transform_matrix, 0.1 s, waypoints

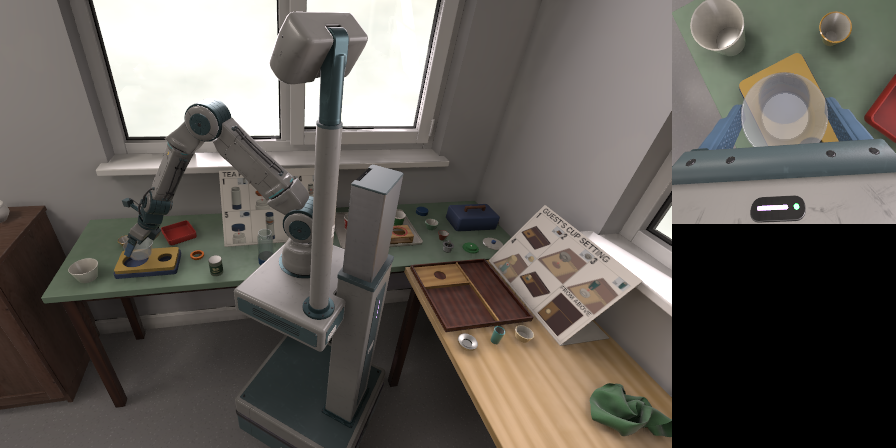R 630 176 109, 51 14 -85, 28 -96 0, 93. Base. Camera -393 771 917, 34 -75 -56, -89 -46 7
matrix: 0.813 0.277 0.511 0.630 0.237 -0.961 0.143 0.176 0.531 0.005 -0.847 0.109; gripper: 0.093
base: 0.000 0.000 0.000

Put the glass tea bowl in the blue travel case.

matrix: 0.813 0.277 0.512 0.653 0.238 -0.961 0.142 0.183 0.532 0.006 -0.847 0.090; gripper: 0.083
base: 0.000 0.000 -0.001
